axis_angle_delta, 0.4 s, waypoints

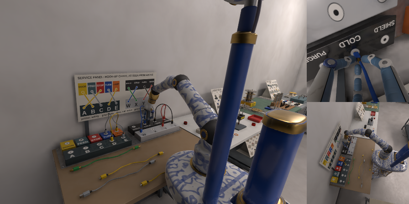R 702 -81 90, 21 18 -96, 74 61 28, 17, tips 0 -14 145, 14 10 145, -15 9 146. Base. Camera -284 596 611, 76 -58 -30, -59 -81 6

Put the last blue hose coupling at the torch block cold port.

position: 0.0 0.0 0.0; gripper: 1.2; thumb: 0.0 -0.3 0.2; index: -0.4 -0.3 0.1; middle: 0.6 -0.4 0.1
base: 0.0 0.0 0.0
